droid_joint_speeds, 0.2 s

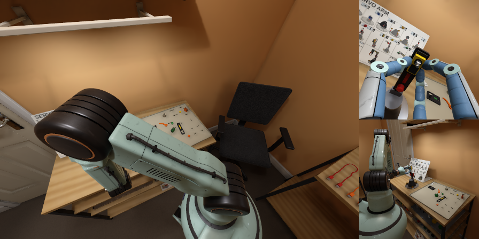R joints -35 40 129 -127 89 -95, 516 132 1042, 95 -32 -1, -32 -95 -2, 17, tips 0 -23 147, 10 8 144, -10 9 145. Torso joints 302. Base. Head -48 48. Camera 23 151 1553, 45 -50 -74, -74 -67 0

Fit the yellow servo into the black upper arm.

[0.00, 0.00, 0.00, 0.00, 0.00, 0.00, 0.87, 0.000, -0.037, 0.010, 0.017, 0.019, 0.008, -0.017, 0.022, 0.009, 0.000, 0.000, 0.000, 0.00, 0.00, 0.00]
